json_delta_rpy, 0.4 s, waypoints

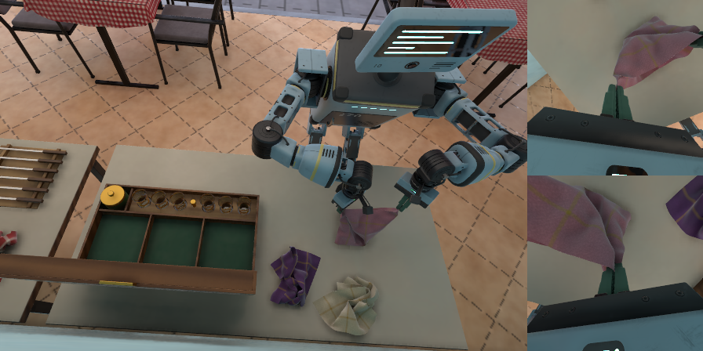R 503 -99 108, 10 1 -99, 63 -77 6, 2. L 513 84 184, 19 -3 -98, -70 -70 -12, 2. Base. Camera 918 -418 1022, -50 3 -86, -5 100 6

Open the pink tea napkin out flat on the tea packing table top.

{"right": {"position": {"x": 52.1, "y": -7.3, "z": 109.5}, "rotation": {"roll": -7.7, "pitch": -9.5, "yaw": 23.5}, "grip": 0.00}, "left": {"position": {"x": 48.4, "y": 22.8, "z": 72.2}, "rotation": {"roll": 7.4, "pitch": -7.4, "yaw": -20.1}, "grip": 0.00}, "base": {"forward": 0.0, "left": 0.1, "turn_left": 0.0}}
